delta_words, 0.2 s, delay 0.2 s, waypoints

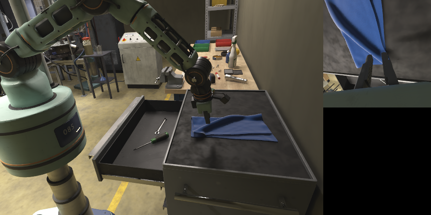R 151 421 671, 21 96 20, -19 24 -95, 20. Camera 1452, -4 46 89, 100 8 0

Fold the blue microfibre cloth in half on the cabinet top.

R right 106 up 62 near 1 tipnear 10 cw 2 tipright 15
